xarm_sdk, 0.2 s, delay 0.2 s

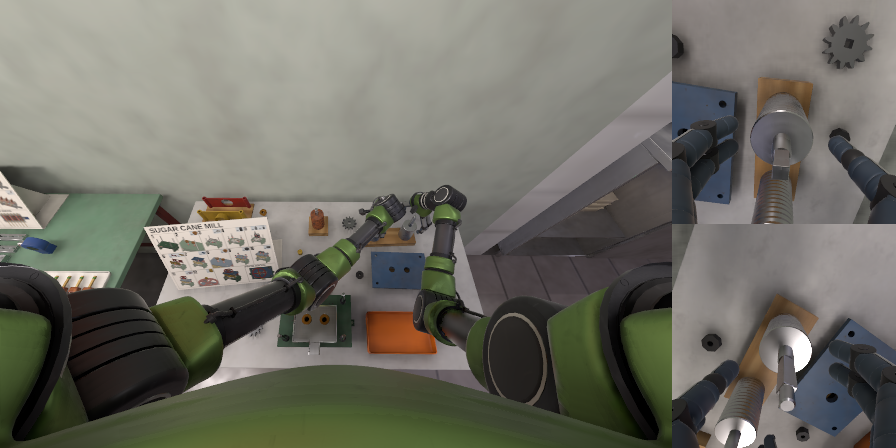R 576 -310 153, 0 0 -100, -81 -59 0, 81, tips 0 -50 146, 12 48 147, -12 48 147. L 572 -171 128, 0 0 -100, 100 4 0, 81, tips 0 50 146, 12 -49 147, -12 -49 147. Base. Head 0 60. Camera 102 -2 954, 50 0 -87, 0 -100 0
right.set_servo_cartesian([575.6, -310.3, 153.2, 179.9, 0.0, -53.7])
right.set_gripper_position(546)
right.move_thumb(0.0, -49.9, 145.6)
right.move_index(11.5, 48.1, 146.8)
right.move_middle(-11.5, 48.4, 147.1)
left.set_servo_cartesian([571.8, -171.0, 128.1, -179.8, 0.1, 92.1])
left.set_gripper_position(547)
left.move_thumb(0.0, 49.5, 145.8)
left.move_index(11.5, -48.8, 146.5)
left.move_middle(-11.5, -48.8, 146.7)
base.move(0.0, 0.0, 0.0)
head.move(-0.1, 59.9)

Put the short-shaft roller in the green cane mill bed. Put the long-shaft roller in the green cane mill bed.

right.set_servo_cartesian([574.5, -310.0, 117.4, 180.0, 0.1, -53.6])
right.set_gripper_position(550)
right.move_thumb(0.0, -50.2, 145.5)
right.move_index(11.5, 48.6, 146.7)
right.move_middle(-11.5, 48.9, 147.1)
left.set_servo_cartesian([571.3, -170.6, 118.5, -179.8, 0.0, 92.1])
left.move_thumb(0.0, 49.8, 145.8)
left.move_index(11.5, -49.1, 147.2)
left.move_middle(-11.5, -49.3, 147.0)
base.move(0.1, 0.0, 0.0)
head.move(0.0, 59.9)
